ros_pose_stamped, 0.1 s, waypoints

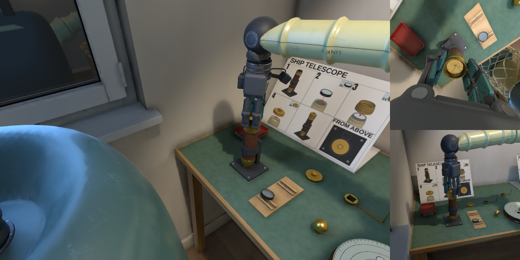R 628 80 993, 0 0 -100, -95 -32 0, 48. Base. Camera 97 -186 1362, 59 56 -58, 66 -75 -5
pose: {position: {x: 0.6280, y: 0.0800, z: 0.9929}, orientation: {x: -0.812, y: 0.584, z: 0.000, w: 0.000}}
gripper: {position: 0.0477}
base: {forward: 0.0000, left: 0.0000, turn_left: 0.000}

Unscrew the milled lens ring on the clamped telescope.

pose: {position: {x: 0.6282, y: 0.0797, z: 0.9925}, orientation: {x: -0.926, y: 0.378, z: 0.004, w: 0.002}}
gripper: {position: 0.0380}
base: {forward: 0.0001, left: 0.0000, turn_left: 0.001}
